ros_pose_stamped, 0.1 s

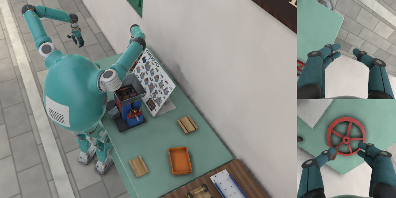R 596 -69 122, 0 0 -100, -27 96 0, 56, tips 0 -37 145, 12 36 147, -12 36 147. L 408 338 173, 0 0 -100, 17 99 0, 30, tips 0 24 145, 12 -22 146, -12 -23 146. Base. Camera -835 -915 1581, 57 28 -77, 48 -88 4
right_pose: {position: {x: 0.5961, y: -0.0695, z: 0.1221}, orientation: {x: 0.138, y: -0.990, z: 0.000, w: 0.001}}
right_gripper: {position: 0.0558}
right_thumb: {thumb_x: 0.0000, thumb_y: -0.0371, thumb_z: 0.1452}
right_index: {index_x: 0.0115, index_y: 0.0359, index_z: 0.1468}
right_middle: {middle_x: -0.0115, middle_y: 0.0357, middle_z: 0.1466}
left_pose: {position: {x: 0.4077, y: 0.3383, z: 0.1729}, orientation: {x: -0.086, y: -0.996, z: 0.001, w: 0.001}}
left_gripper: {position: 0.0298}
left_thumb: {thumb_x: 0.0000, thumb_y: 0.0243, thumb_z: 0.1451}
left_index: {index_x: 0.0115, index_y: -0.0224, index_z: 0.1463}
left_middle: {middle_x: -0.0115, middle_y: -0.0227, middle_z: 0.1465}
base: {forward: 0.0000, left: 0.0000, turn_left: 0.000}

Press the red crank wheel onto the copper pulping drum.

right_pose: {position: {x: 0.5959, y: -0.0697, z: 0.1222}, orientation: {x: 0.139, y: -0.990, z: 0.000, w: -0.001}}
right_thumb: {thumb_x: 0.0000, thumb_y: -0.0373, thumb_z: 0.1452}
right_index: {index_x: 0.0115, index_y: 0.0363, index_z: 0.1468}
right_middle: {middle_x: -0.0115, middle_y: 0.0361, middle_z: 0.1466}
left_pose: {position: {x: 0.4078, y: 0.3386, z: 0.1724}, orientation: {x: -0.086, y: -0.996, z: 0.001, w: 0.001}}
left_index: {index_x: 0.0115, index_y: -0.0218, index_z: 0.1461}
left_middle: {middle_x: -0.0115, middle_y: -0.0231, middle_z: 0.1464}
